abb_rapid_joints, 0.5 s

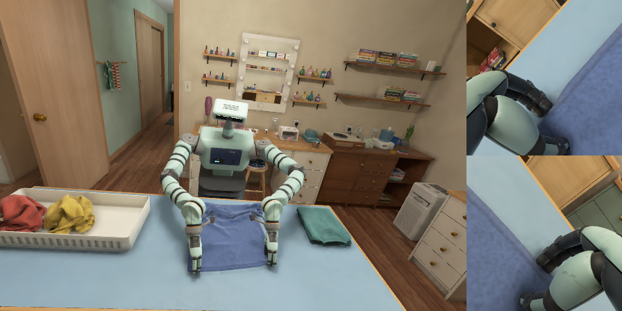R joints 86 31 -47 54 68 -76 52, 756 -118 813, 0 0 -100, 99 13 0, 36, tips 13 16 104, 18 64 105, 3 64 105. L joints 98 48 -83 72 81 -67 78, 722 164 813, 0 0 -100, -100 -6 0, 36, tips 13 -15 104, 18 -64 105, 3 -64 105. Torso joints 129. Base. Camera 1306 -98 1514, -91 11 -41, 7 99 11
T_ROB_R: MoveAbsJ [86.1,30.8,-46.7,53.9,68.1,-76.3,51.6], vmax, fine, tool0;
T_ROB_R: g_MoveTo 35.8;
T_ROB_R: Set_thumb [12.6,15.5,104.3];
T_ROB_R: Set_index [17.7,63.9,105.3];
T_ROB_R: Set_middle [3.4,64.1,105.3];
T_ROB_L: MoveAbsJ [98.1,48.3,-82.7,72.0,80.9,-66.7,78.0], vmax, fine, tool0;
T_ROB_L: g_MoveTo 36.0;
T_ROB_L: Set_thumb [12.6,-15.5,104.1];
T_ROB_L: Set_index [18.1,-63.8,105.2];
T_ROB_L: Set_middle [3.4,-64.3,105.3];
Set_torso [129.1];
Set_base [0.0,0.0,0.0];

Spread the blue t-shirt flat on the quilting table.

T_ROB_R: MoveAbsJ [86.0,30.9,-46.7,54.3,68.0,-76.2,51.9], vmax, fine, tool0;
T_ROB_R: g_MoveTo 0.0;
T_ROB_R: Set_thumb [16.2,52.4,90.3];
T_ROB_R: Set_index [16.7,38.2,97.2];
T_ROB_R: Set_middle [3.4,49.3,100.8];
T_ROB_L: MoveAbsJ [98.1,48.4,-82.8,72.3,80.5,-66.7,78.3], vmax, fine, tool0;
T_ROB_L: g_MoveTo 0.0;
T_ROB_L: Set_thumb [16.7,-53.6,90.1];
T_ROB_L: Set_index [16.8,-37.2,97.1];
T_ROB_L: Set_middle [3.4,-48.6,100.9];
